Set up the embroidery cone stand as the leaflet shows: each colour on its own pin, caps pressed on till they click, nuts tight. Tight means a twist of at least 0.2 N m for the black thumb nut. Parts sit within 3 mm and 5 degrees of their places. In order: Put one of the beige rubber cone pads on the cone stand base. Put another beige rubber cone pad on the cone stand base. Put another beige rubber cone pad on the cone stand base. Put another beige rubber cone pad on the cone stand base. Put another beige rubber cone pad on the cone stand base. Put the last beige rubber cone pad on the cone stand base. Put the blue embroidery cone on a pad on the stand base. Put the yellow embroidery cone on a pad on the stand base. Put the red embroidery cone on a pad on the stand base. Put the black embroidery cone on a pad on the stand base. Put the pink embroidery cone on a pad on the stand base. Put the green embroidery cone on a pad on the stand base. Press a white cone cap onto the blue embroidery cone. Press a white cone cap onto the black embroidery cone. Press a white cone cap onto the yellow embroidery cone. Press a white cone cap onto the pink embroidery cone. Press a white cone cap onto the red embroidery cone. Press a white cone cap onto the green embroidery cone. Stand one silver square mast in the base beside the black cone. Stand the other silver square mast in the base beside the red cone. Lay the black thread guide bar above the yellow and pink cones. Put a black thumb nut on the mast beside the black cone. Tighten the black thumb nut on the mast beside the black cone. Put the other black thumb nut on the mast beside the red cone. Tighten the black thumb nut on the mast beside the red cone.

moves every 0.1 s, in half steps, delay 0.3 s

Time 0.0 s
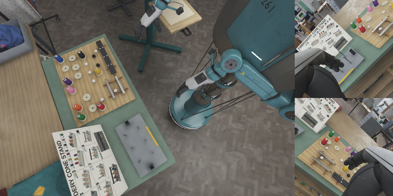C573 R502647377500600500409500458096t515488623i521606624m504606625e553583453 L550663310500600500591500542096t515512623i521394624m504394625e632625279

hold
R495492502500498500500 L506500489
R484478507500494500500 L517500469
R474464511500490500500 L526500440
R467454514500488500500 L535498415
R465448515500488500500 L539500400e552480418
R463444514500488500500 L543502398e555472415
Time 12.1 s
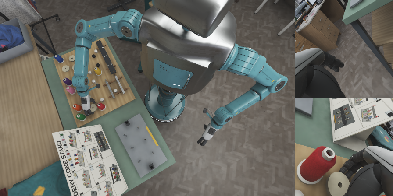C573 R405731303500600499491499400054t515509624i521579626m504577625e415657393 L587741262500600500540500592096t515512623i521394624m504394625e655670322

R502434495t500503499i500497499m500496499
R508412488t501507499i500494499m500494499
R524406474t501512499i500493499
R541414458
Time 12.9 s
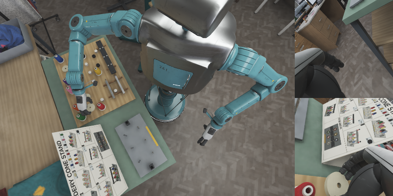C573 R411708296500600499491499400047t515512624i522575625m504574626e412649393 L587741262500600500540500592096t515512623i521394624m504394625e655670322

R578498424
R579500422
R580502423
R579504426
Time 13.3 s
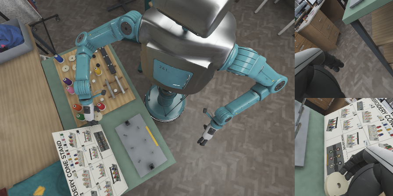C573 R427704280500600499491499400047t516512625i521575625m504573626e415663378 L587741261500600500540500592096t515512623i521394624m504394625e655670322

R579502426
R579500426500500500500t499514499i500493499
R577500427
R575500428
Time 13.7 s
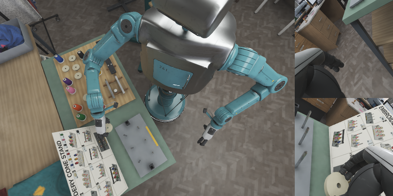C573 R442704266500600500491500400047t516512625i521575625m504573626e423673358 L587741261500600500540500592096t515512623i521394624m504394625e655670322

R577502427e555496421
R581504425
R580504423
R576502423
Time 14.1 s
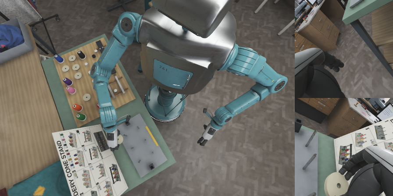C573 R460704248500600500491500400047t515512625i521575625m504573626e434676340 L587741261500600500540500592096t515512623i521394624m504394625e655670322

R575498426
R574498430
R559498446
R539498463
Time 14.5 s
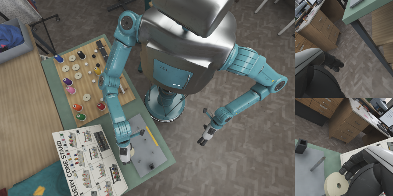C573 R474705234500600500491500400047t515512625i521575625m504573626e448673323 L587741261500600500540500592096t515512623i521394624m504394625e655670322

R518500481
hold
hold
hold
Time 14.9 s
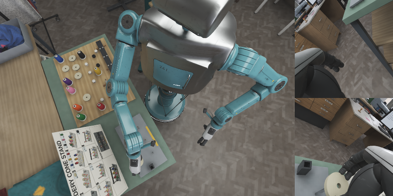C573 R487704222500600500491500400047t515512625i521575625m504573626e461668313 L587741261500600500540500592096t515512623i521394624m504394625e655670322

R497512497
R494522496t501514498m500494498
R497530497
R499534498
R500550500
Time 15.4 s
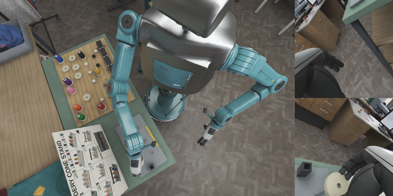C573 R487705221500600500491500400047t515512625i521575625m504573626e462668313 L587741261500600500540500592096t515512623i521394624m504394625e655670322

R498568501e509512505
R500578500e507504501
R499574498e505498496
R497558499e504494494
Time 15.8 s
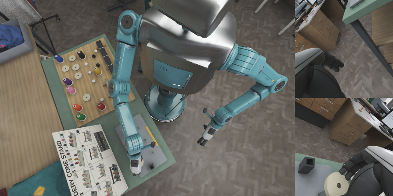C573 R487713221500600500491500400047t515512624i521575625m504573625e463670313 L587741261500600500540500592096t515512623i521394624m504394625e655670322

R497540499e502494495
R497520499
hold
hold
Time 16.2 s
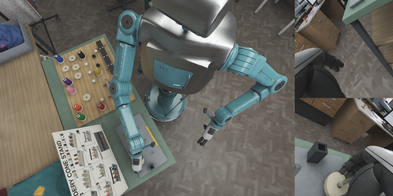C573 R487727221500600500491500400047t515512624i521575625m504573625e465670313 L587741262500600500540500592096t515512623i521394624m504394625e655670322

R500502500502498499500t500510499i499495499m500495499
R500500500502494499500t500503500i500498500m500498500
R500500500500494500500t500499500i500501500m500501500
R500498500500494500500t500499500i500501500
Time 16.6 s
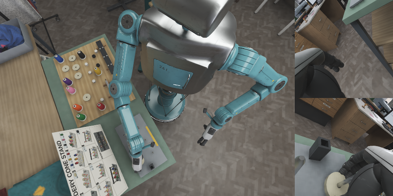C573 R487730221500600499491500400047t515512624i522575625m504573625e465669313 L587741262500600500540500592096t515512623i521394624m504394625e655670322

R500484500t500499500i500502500m500502500
R500464500t500498500i500502500m500503500
R500448500t500495500i500507500m500508500
R499438498t500491500i500512500m500514500
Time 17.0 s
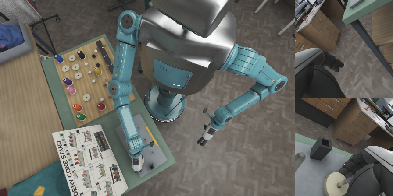C573 R487730221500600500495500400050t516510624i522576626m504574625e464669313 L587741261500600500540500592096t515512623i521394624m504394625e655670322

R499430498t500494500
R497426503t500499500
R486418517500496500500
R468416536500494500500e436480517
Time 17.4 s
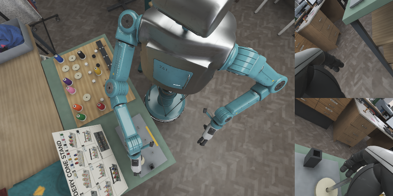C573 R487719220500600500496500400067t516504624i522585626m504585626e461667313 L587741261500600500540500592096t515512623i521394624m504394625e655670322

R446442556502490499500e418490538
R430476570502488499500e414504557
R423502579502488499500e416516572
R425512583502488499500e420516581
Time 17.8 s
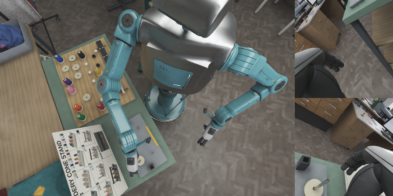C573 R482702226500600499499499400070t516504624i522589626m504589625e452663314 L587741261500600500540500592096t515512623i521394624m504394625e655670322

R425518583503488501500e428510586
R424518581502490499500e434502588
R422518582502490499500
R420516581502490499500
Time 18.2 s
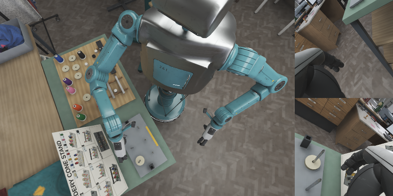C573 R467702242500600500507500400070t516504624i522589626m504589625e434665328 L587741261500600500540500592096t515512623i521394624m504394625e655670322

R421514578500488500500
R423514579500488500500
R426514580502490499500
R426512580502490499500
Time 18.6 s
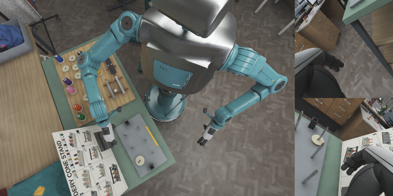C573 R450705259500600500515500401070t516504624i522589626m504589625e421665348 L587741261500600500540500592096t515512623i521394624m504394625e655670322

R426516580502490499500
R424518581500490500500
R424518581500490500500
R426516580502490499500
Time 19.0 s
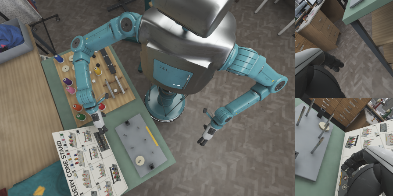C573 R435708276500600500523500403070t516504624i522589626m504589625e413659368 L587741261500600500540500592096t515512623i521394624m504394625e655670322

R426514580502490499500
R424514581500488500500
R423512579500488500500
R423512578501488502500
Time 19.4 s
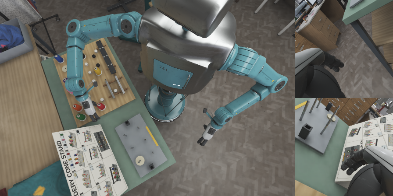C573 R419711294501600500530500405070t516504624i522589626m504589625e410649384 L587741261500600500540500592096t515512623i521394624m504394625e655670322

R424514577501490502500
R427514573502490499500
R443512560502492499500
R461508541500494500500
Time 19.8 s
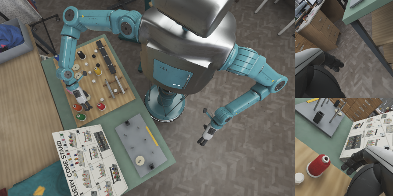C573 R403714311500600500538500407070t516504624i522589626m504589625e410639394 L587741261500600500540500592096t515512623i521394624m504394625e655670322

R481506521
hold
hold
R500500500
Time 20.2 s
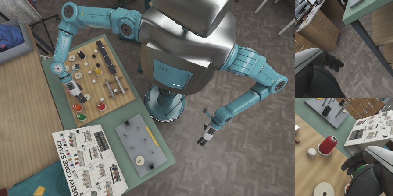C573 R392716322500600500542500409070t516504624i522589626m504589625e410635397 L587741261500600500540500592096t515512623i521394624m504394625e655670322

R500502500
R500516500
R500534500
R500554500
R499564498
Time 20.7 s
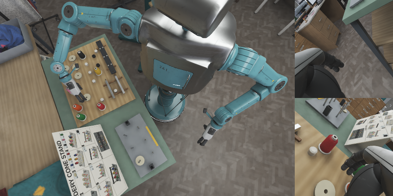C573 R392717322500600500542500409070t516504624i522589626m504589625e410635397 L587741261500600500540500592096t515512623i521394624m504394625e655670322

R502554499
R500536500
R500518500
hold
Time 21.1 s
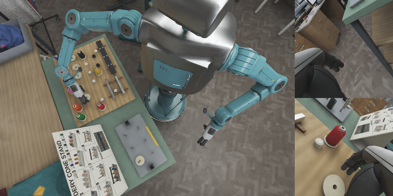C573 R392728322501600500542500409070t516504624i522589626m504589625e411643394 L587741261500600500540500592096t515512623i521394624m504394625e655670322

hold
R500504500t499504500i500498500m500497500
Rt499509500i500492500m500492500
R500504500t500513500i500489500m500488500
Rt500512500i500489500m500488500
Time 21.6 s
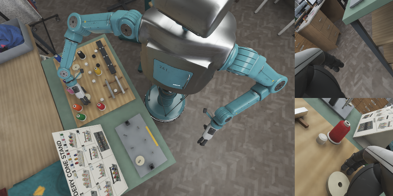C573 R392731322500600500542500409070t516504624i522589626m504589625e411646393 L587741261500600500540500592096t515512623i521394624m504394625e655670322

Rt500511500i500490500m500488500
R500502500t500504500i499497500m500501500
R500486500t500508499i499495499m500501499
R499462498t501512498i499493499m501500499
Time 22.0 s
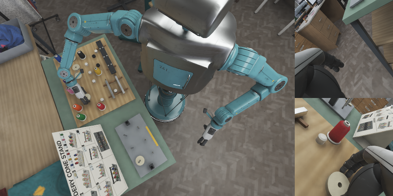C573 R392731322500600500542500409052t515512625i522580626m504579625e411646393 L587741261500600500540500592096t515512623i521394624m504394625e655670322

R506430493
R520412485t501512499i500490499m500495500
R545418467
R566438451
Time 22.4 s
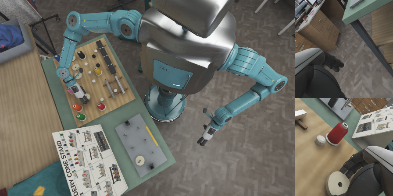C573 R391728322500600500542500409048t515515624i521578626m504579625e411644394 L587741261500600500540500592096t515512623i521394624m504394625e655670322

R582462438m500497499
R588478431
R590488430e496538467
R589490433
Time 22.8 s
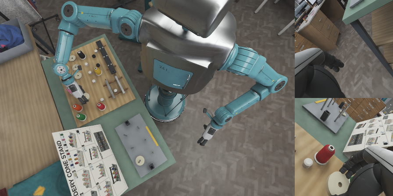C573 R400712315500600500542500409047t515515625i521577626m504577625e410634396 L587741262500600500540500592096t515512623i521394624m504394625e655670322

R590490432
R592492431
R592492431
R593492433
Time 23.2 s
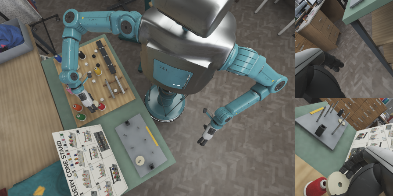C573 R418708301500600500542500409047t515515625i522577626m504578625e409642390 L587741261500600500540500592096t515512623i521394624m504394625e655670322

R594492435
R594490435
R590490432
R590490430
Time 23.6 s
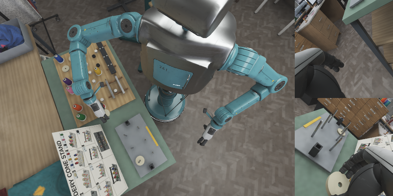C573 R438706286500600500542500409047t515515625i522577626m504578625e411653377 L587741261500600500540500592096t515512623i521394624m504394625e655670322

R589490433
R587492436e542520412
R585492434
R587492434
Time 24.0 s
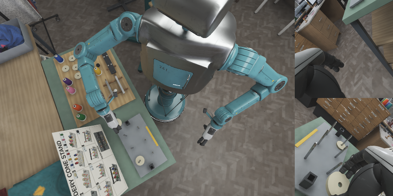C573 R457704272500600500542500409047t515515625i522577626m504578625e417663358 L587741261500600500540500592096t515512623i521394624m504394625e655670322

R590492432
R590490432
R589488433
R586490432
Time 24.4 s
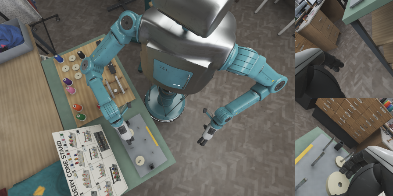C573 R476703258500600500542500409047t515515625i522577626m504578625e427667339 L587741261500600500540500592096t515512623i521394624m504394625e655670322

R584494433
R580502439
R554518459
R525530478
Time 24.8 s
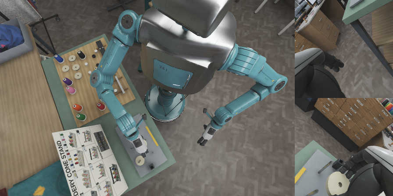C573 R494701243500600501542501409047t515515625i522577626m504578625e442667322 L587741261500600500540500592096t515512623i521394624m504394625e655670322

R506526493
R501510497
hold
hold
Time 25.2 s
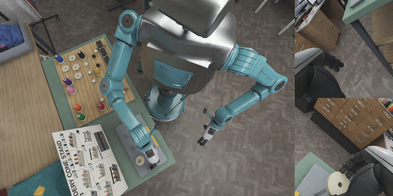C573 R506704234500600501542501409047t515515625i522577626m504578625e455666314 L587741261500600500540500592096t515512623i521394624m504394625e655670322

R500510500
R500522500
R500530500
R500536500
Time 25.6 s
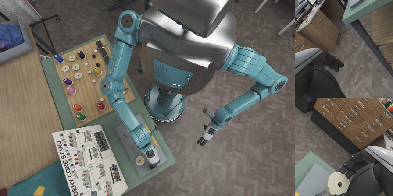C573 R506705233500600500542500409047t515515625i522577626m504578625e455666314 L587741261500600500540500592096t515512623i521394624m504394625e655670322

R501550502
R501566502
R500574500
R499572498e516514506
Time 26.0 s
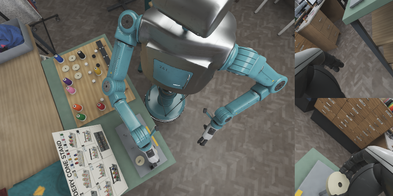C573 R507712233500600500542500409047t515515625i522577626m504578625e456668315 L587741261500600500540500592096t515512623i521394624m504394625e655670322

R500556500e512510503
R500538500
R500520500500500500500
hold
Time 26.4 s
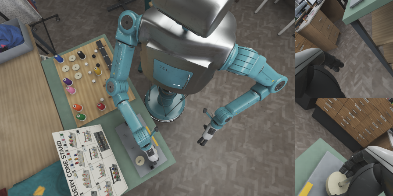C573 R507727233500600500542500409047t515515625i522577626m503578625e459673317 L587741261500600500540500592096t515512623i521394624m504394625e655670322

hold
R500500500500502500500t501509499i499493499m500498500
R500500500500504500500t500503500i500498500m500499500
R500500500500506500500t500499500i500501500m500501500
R500496500500506500500t500499500i500501500m500501500
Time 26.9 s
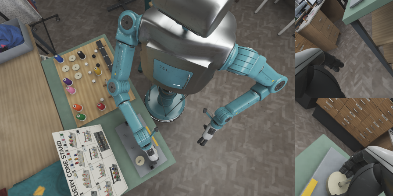C573 R507730233500600500542500409047t515515625i522577626m503578625e461674317 L587741261500600500540500592096t515512623i521394624m504394625e655670322

R500480500t500498500i500502500m500502500
R501462502t500498500i500502500m500503500
R498448501t500495500i500506500m500506500
R498438501t500491500i500510500m500509500
